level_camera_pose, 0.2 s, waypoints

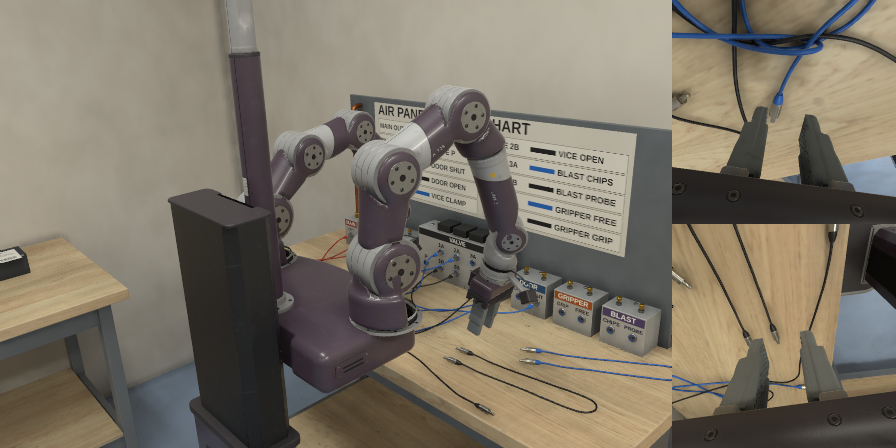R 262 658 1172, -18 97 18, -73 -1 -69, 32. L 56 743 1566, -30 95 -1, 1 -1 -100, 32. Base. Camera 802, -2 34 94, 100 6 0
R566664543482597518427499431032 L514686642470595499501499400032 B500500500

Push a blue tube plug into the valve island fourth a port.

L512690643470595500498500400032
